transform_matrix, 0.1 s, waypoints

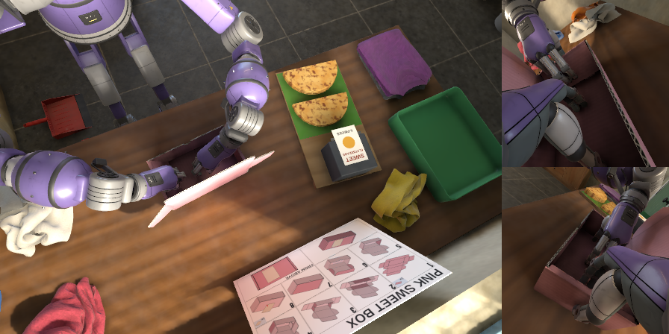R 540 -30 41, 0 -3 -100, 1 100 -3, 36, tips 16 23 124, 23 74 125, 6 75 125, -10 40 63. L 535 117 15, 1 -1 -100, -14 99 -1, 88, tips 15 6 124, 24 -97 125, 5 -98 124, -10 -41 65. Base. Camera 776 39 843, -20 20 -96, 49 87 8
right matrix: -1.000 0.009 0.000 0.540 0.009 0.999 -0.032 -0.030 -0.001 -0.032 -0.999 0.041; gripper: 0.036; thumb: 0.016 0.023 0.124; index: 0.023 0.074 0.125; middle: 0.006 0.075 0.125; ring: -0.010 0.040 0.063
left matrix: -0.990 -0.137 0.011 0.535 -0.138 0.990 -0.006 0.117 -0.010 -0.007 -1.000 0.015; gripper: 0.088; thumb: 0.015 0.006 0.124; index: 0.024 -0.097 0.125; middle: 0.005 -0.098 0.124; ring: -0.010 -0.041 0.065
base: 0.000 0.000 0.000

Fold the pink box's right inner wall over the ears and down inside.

right matrix: -1.000 0.006 -0.002 0.545 0.006 0.997 -0.076 -0.033 0.002 -0.076 -0.997 0.028; gripper: 0.017; thumb: 0.015 0.032 0.123; index: 0.023 0.071 0.124; middle: 0.006 0.071 0.124
left matrix: -0.992 -0.125 -0.010 0.531 -0.125 0.992 0.011 0.121 0.009 0.012 -1.000 -0.003; gripper: 0.086; thumb: 0.015 0.004 0.125; index: 0.024 -0.097 0.126; middle: 0.007 -0.097 0.125
base: 0.000 0.000 -0.001
